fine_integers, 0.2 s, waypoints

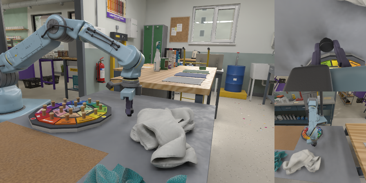R 695 -161 42, 0 0 -100, -14 -99 0, 30. Base. Camera 734 -825 268, -2 97 -23, 100 3 3
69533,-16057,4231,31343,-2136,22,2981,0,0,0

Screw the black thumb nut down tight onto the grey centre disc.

68187,-15831,7887,31335,2292,17,2236,-1,0,-4
